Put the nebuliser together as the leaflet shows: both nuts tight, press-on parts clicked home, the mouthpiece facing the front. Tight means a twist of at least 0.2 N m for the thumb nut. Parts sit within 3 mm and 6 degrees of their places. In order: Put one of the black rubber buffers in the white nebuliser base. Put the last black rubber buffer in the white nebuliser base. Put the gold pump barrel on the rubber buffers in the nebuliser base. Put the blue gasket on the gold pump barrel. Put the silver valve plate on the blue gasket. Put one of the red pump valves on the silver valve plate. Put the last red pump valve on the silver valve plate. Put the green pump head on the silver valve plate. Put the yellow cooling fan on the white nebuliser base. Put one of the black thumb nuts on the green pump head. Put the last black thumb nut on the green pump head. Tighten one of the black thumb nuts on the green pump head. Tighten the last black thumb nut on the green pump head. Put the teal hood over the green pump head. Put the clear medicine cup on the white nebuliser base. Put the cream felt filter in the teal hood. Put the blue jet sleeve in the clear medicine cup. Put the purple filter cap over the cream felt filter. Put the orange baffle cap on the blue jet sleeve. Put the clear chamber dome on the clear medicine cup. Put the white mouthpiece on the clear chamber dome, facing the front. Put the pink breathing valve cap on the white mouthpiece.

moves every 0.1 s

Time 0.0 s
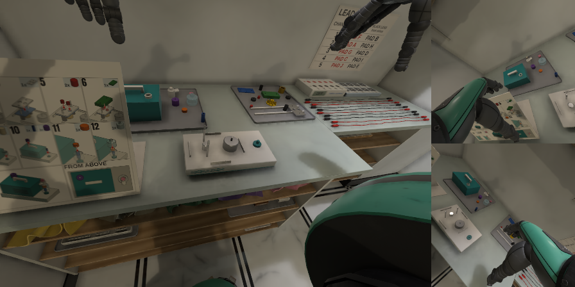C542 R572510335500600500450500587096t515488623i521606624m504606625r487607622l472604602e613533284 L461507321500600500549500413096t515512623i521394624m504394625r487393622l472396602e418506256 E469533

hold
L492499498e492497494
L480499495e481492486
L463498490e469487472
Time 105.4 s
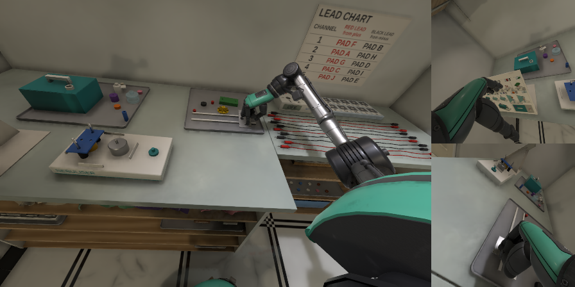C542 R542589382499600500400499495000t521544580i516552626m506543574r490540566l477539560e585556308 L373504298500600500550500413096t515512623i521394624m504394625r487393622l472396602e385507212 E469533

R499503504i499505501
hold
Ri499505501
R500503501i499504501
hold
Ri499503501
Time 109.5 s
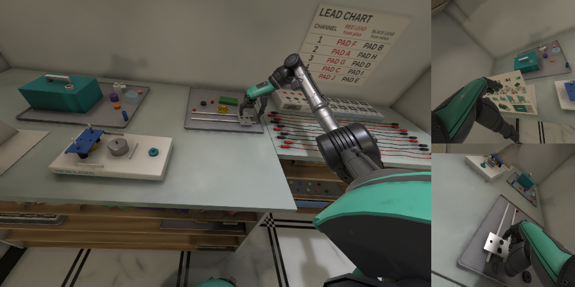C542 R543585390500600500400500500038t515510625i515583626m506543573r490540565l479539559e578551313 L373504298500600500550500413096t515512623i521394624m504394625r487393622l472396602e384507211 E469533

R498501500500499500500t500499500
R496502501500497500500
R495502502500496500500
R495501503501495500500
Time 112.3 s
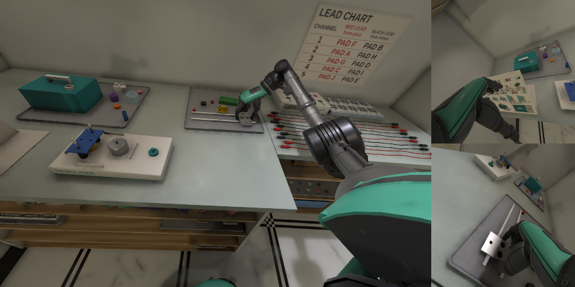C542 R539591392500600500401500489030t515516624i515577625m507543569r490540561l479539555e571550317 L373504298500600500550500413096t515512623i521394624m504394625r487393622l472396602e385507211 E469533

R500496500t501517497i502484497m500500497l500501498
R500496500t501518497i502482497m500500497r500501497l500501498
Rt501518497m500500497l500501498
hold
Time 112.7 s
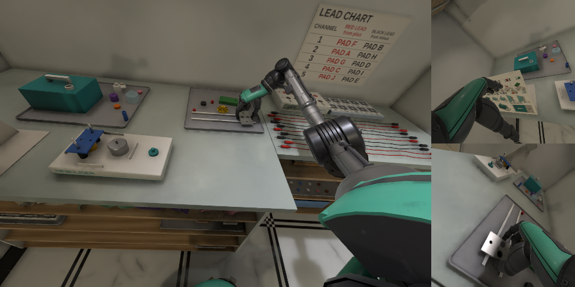C542 R539590392500600501401500489028t515517624i516576625m507543565r490541558l479540553e571550317 L373504298500600500550500413096t515512623i521394624m504394625r487393622l472396602e385507211 E469533

Rm500501498r499501499l500501499
hold
hold
Rm500501499r500501499l500501499
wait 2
R499487499
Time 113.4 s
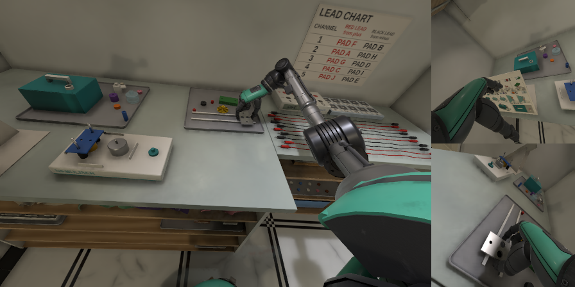C542 R539590392500600500401500489029t515517624i516576625m506545562r490542556l478542551e571550317 L373504298500600500550500413096t515512623i521394624m504394625r487393622l472396602e384507211 E469533

R497473498
R486460492
R472458485
R458465477500501499500
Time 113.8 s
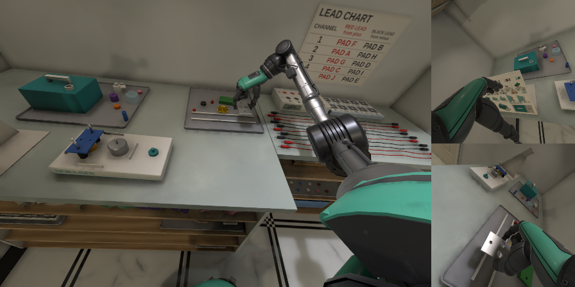C542 R531575388500600501401500489029t515517624i516576626m506545562r490542556l478542551e572549317 L373504298500600500550500413096t515512623i521394624m504394625r487393622l472396602e384507211 E469533

R449475473
R444484471499502500500
R443487471
R443489471499502501500
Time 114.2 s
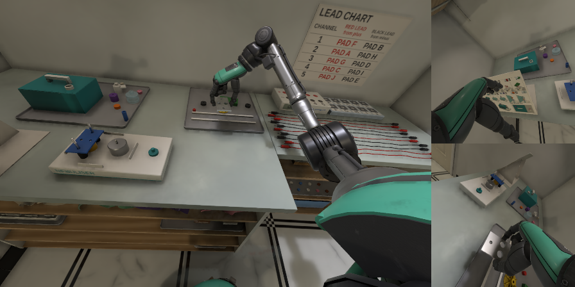C542 R508568376500600500400500491029t515517624i516576626m506545562r490542556l478542551e569554316 L373504298500600500550500413096t515512623i521394624m504394625r487393622l472396602e385507211 E469533

R443489470
R443490470500502501500e481505503
R443489470500502501500
R444489470500502501500
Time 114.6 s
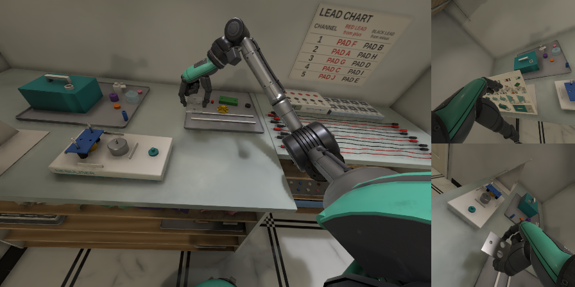C542 R485563363499600500400499494029t515517624i516576626m506545562r490542556l478542551e561556317 L373504298500600500550500413096t515512623i521394624m504394625r487393622l472396602e384507211 E469533

R444488471500502500500
R443489471500502500500t503518497i501483497r500501499
R443489470500502501500
R443489470500502501500
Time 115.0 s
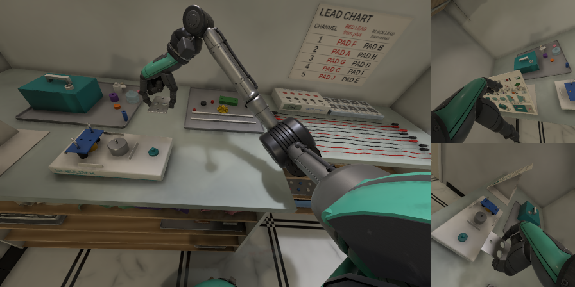C542 R461559351499600499400499496029t517517625i516576625m506545562r490543556l478542551e547555318 L373504298500600500550500413096t515512623i521394624m504394625r487393622l472396602e385507211 E469533

R444489470500502501500
R443488471500502501500
R443489471500502501500
R443492470t500518497
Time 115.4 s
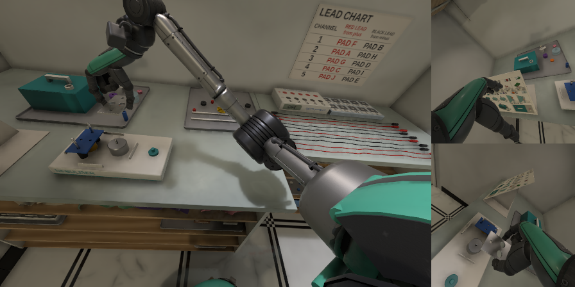C542 R438554339499600499400499499029t517517625i516576625m506545562r490543556l478542551e530551317 L373504298500600500550500413096t515512623i521394624m504394625r487393622l472396602e385507211 E469533

R445497471500502501500
R452510475
R462523481
R479528489
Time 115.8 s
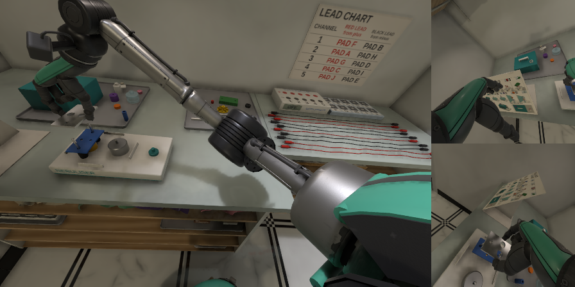C542 R419560329499600499400499500029t516517625i515576626m506545562r490543556l478542551e516549312 L373504298500600500550500413096t515512623i521394624m504394625r487393622l472396602e385507211 E469533

R492524496
R500515500
hold
R501501500
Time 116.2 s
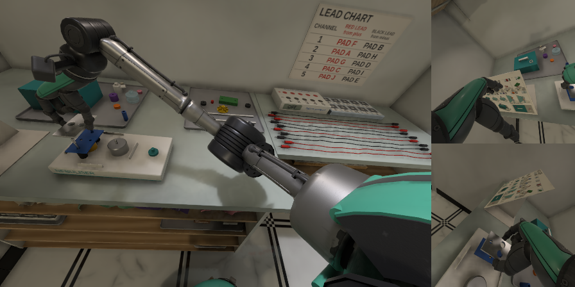C542 R418565328498600499400498500029t516517625i515576626m506545562r490543556l478542551e516553311 L373504298500600500550500413096t515512623i521394624m504394625r487393622l472396602e385507211 E469533

hold
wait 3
R500500500501500500500
R500501500502499499500
R500502501
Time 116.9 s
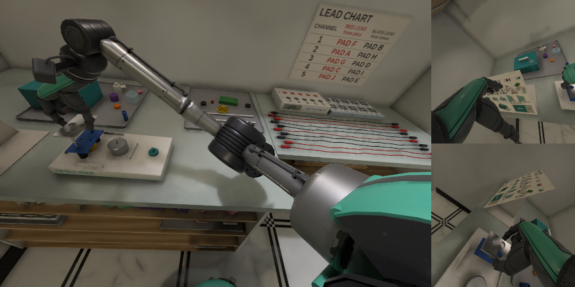C542 R418566329499600500400499500029t516517625i515576626m506545562r490543556l478542551e516553311 L373504298500600500550500413096t515512623i521394624m504394625r487393622l472396602e385507211 E469533

R499503501501499499500
R500505500
R500505499
R500505500
